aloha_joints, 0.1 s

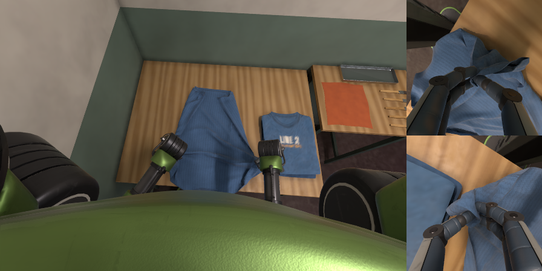R joints 2 -26 111 -29 -74 -118, 290 -266 87, -16 10 -98, -49 86 17, 0, tips 0 -6 143, 12 8 145, -12 7 145. L joints -29 -27 120 -29 -81 -117, 286 147 139, -15 -5 -99, 83 54 -15, 0, tips 0 7 146, 12 -4 146, -12 -4 148. Torso joints 798. Base. Camera 85 4 977, 35 3 -94, 7 -100 0
[-0.513, -0.469, 2.098, -0.504, -1.413, -2.043, 0.00, 0.000, 0.007, 0.146, 0.012, -0.004, 0.146, -0.012, -0.004, 0.148, 0.035, -0.445, 1.932, -0.506, -1.284, -2.066, 0.00, 0.000, -0.006, 0.143, 0.012, 0.008, 0.145, -0.012, 0.007, 0.145, 0.798, 0.000, 0.000, 0.000]

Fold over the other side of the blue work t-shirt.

[-0.679, -0.431, 2.066, -0.511, -1.435, -1.984, 0.00, 0.000, -0.021, 0.129, 0.012, 0.015, 0.136, -0.012, 0.019, 0.135, 0.035, -0.445, 1.932, -0.506, -1.284, -2.066, 0.00, 0.000, 0.013, 0.131, 0.012, -0.009, 0.137, -0.012, -0.009, 0.137, 0.798, 0.000, 0.000, 0.000]
